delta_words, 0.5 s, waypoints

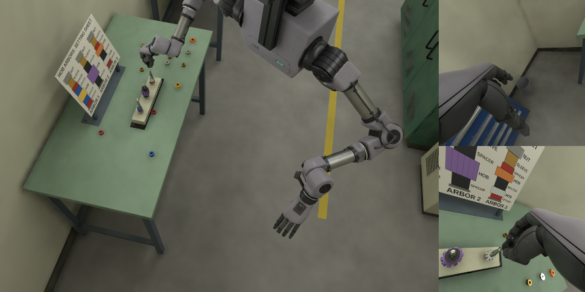R -317 1473 1326, 0 100 0, -72 1 70, 18, tips 15 28 124, 22 61 126, 5 61 124, -12 42 56, -28 39 51. L 304 1372 471, 0 100 0, 70 0 72, 96, tips 15 12 123, 26 -105 124, 5 -106 125, -16 -106 122, -40 -102 103. Base. Camera 1677, 3 87 50, 100 -3 0

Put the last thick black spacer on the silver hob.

R left 1 down 10 near 1 tipaway 0 close 15t502518495i499488496m500495499r500501499l500501499 L right 0 B500500500
